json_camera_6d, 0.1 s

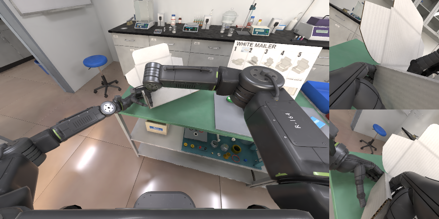R -81 -57 556, 0 67 74, -34 -70 63, 73, tips 12 -13 102, 16 71 106, 3 75 105, -11 72 102, -23 73 92. L -105 -58 618, 96 12 25, 9 73 -68, 81, tips 13 10 103, 19 -94 102, 3 -89 105, -10 -90 102, -24 -88 86. Base. Head 0 48. Camera 1274, 0 -67 -75
{"right": {"position": [-0.081, -0.057, 0.556], "rotation": [-0.940, 0.254, -0.227, -0.341, -0.696, 0.632], "gripper": 0.073, "thumb": [0.012, -0.013, 0.102], "index": [0.016, 0.071, 0.106], "middle": [0.003, 0.075, 0.105], "ring": [-0.011, 0.072, 0.102], "little": [-0.023, 0.073, 0.092]}, "left": {"position": [-0.105, -0.058, 0.618], "rotation": [0.268, -0.671, -0.691, 0.085, 0.731, -0.677], "gripper": 0.081, "thumb": [0.013, 0.010, 0.103], "index": [0.019, -0.094, 0.102], "middle": [0.003, -0.089, 0.105], "ring": [-0.010, -0.090, 0.102], "little": [-0.024, -0.088, 0.086]}, "base": [0.000, 0.000, 0.000], "head": [-0.001, 0.839]}

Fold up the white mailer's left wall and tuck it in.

{"right": {"position": [-0.082, -0.058, 0.559], "rotation": [-0.940, 0.255, -0.228, -0.342, -0.700, 0.626], "gripper": 0.058, "thumb": [0.013, 0.009, 0.105], "index": [0.018, 0.074, 0.106], "middle": [0.003, 0.075, 0.105], "ring": [-0.011, 0.072, 0.102], "little": [-0.023, 0.074, 0.092]}, "left": {"position": [-0.099, -0.055, 0.615], "rotation": [0.280, -0.654, -0.703, 0.077, 0.745, -0.662], "gripper": 0.075, "thumb": [0.013, 0.011, 0.103], "index": [0.023, -0.075, 0.107], "middle": [0.003, -0.089, 0.105], "ring": [-0.010, -0.090, 0.102], "little": [-0.024, -0.088, 0.086]}, "base": [0.000, 0.000, 0.000], "head": [-0.003, 0.839]}
